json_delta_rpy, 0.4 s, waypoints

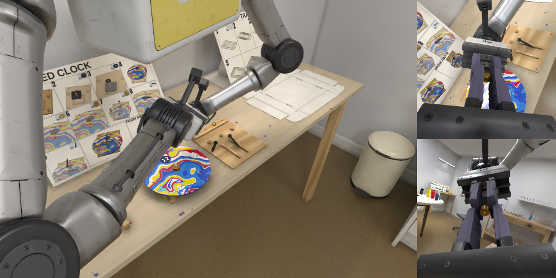R -16 -22 200, -39 77 50, 89 17 43, 22. L -28 -10 220, 39 -77 -50, -89 -17 -43, 12. Base. Camera -399 448 624, 43 -65 -63, -83 -56 1

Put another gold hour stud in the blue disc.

{"right": {"position": {"x": -6.0, "y": -29.0, "z": -14.4}, "rotation": {"roll": -11.7, "pitch": -13.6, "yaw": -1.3}}, "left": {"position": {"x": -18.6, "y": 19.1, "z": -25.5}, "rotation": {"roll": 12.2, "pitch": 6.5, "yaw": 0.9}, "grip": 0.00}, "base": {"forward": 0.0, "left": 0.1, "turn_left": 0.0}}
